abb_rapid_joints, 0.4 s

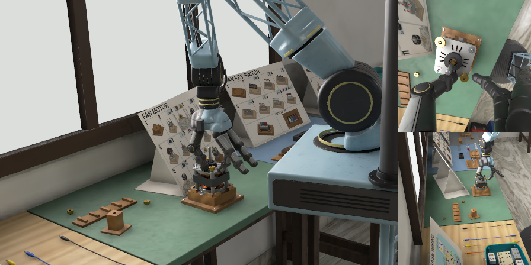R joints -10 40 -44 128 54 34 108, 506 -229 936, 0 0 -100, -100 7 0, 31, tips 0 -27 176, 30 121 161, 0 27 178, -30 119 162. Torso joints 580. Base. Camera -184 1257 1524, 42 -86 -29, -90 -42 -6
MoveAbsJ [-9.8,39.9,-44.2,127.8,54.3,33.7,108.1], vmax, fine, tool0;
g_MoveTo 30.7;
Set_thumb [0.0,-27.1,175.6];
Set_index [30.3,120.7,160.5];
Set_middle [0.0,26.9,178.4];
Set_ring [-30.3,119.1,161.9];
Set_torso [580.5];
Set_base [0.0,0.0,0.0];

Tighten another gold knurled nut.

MoveAbsJ [-2.4,36.1,-34.8,127.8,44.7,28.7,74.8], vmax, fine, tool0;
g_MoveTo 29.4;
Set_thumb [0.0,-27.9,175.9];
Set_index [30.3,122.7,158.4];
Set_middle [0.0,25.4,178.1];
Set_ring [-30.3,123.6,157.7];
Set_base [0.1,0.0,0.0];
